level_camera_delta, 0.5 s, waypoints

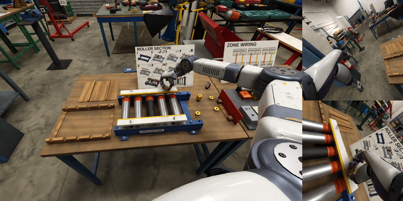R 93 519 607, 0 100 0, -77 0 64, 22, tips 14 28 124, 24 63 125, 6 66 125, -10 43 56, -22 41 51. L -530 169 88, -19 91 38, 41 42 -81, 96, tips 15 12 123, 21 -106 124, 4 -106 125, -13 -107 122, -28 -104 102. Base. Camera 653, 0 72 69, 100 0 0

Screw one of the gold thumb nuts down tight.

R500499501500517500485t503528490i498487496m500487495r500500500l501499501 L500500500 B500500500
